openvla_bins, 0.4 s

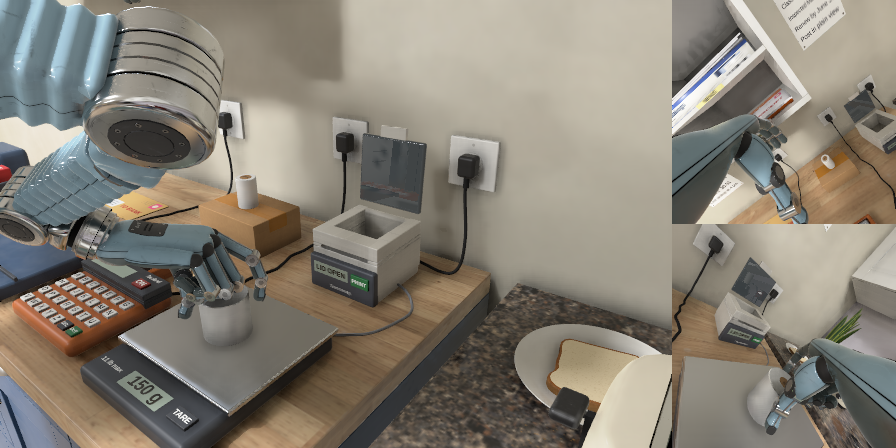R -151 99 673, 20 88 42, 97 -23 2, 48, tips 16 40 127, 17 139 128, 7 69 81, -9 63 72, -20 61 62. L -349 -324 722, 3 91 42, -63 34 -70, 108, tips 16 -23 126, 25 -155 127, 7 -155 127, -11 -156 122, -28 -156 103. Camera 454, -3 -91 -41

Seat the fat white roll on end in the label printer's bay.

128 128 128 128 128 128 94 128 133 128 128 123 128 128 128 128 128 128 128 128 128 128 128 128 128 128 128 128 255 128 128 128 128 128 128 128 128 128 128 128 128 128 128 128
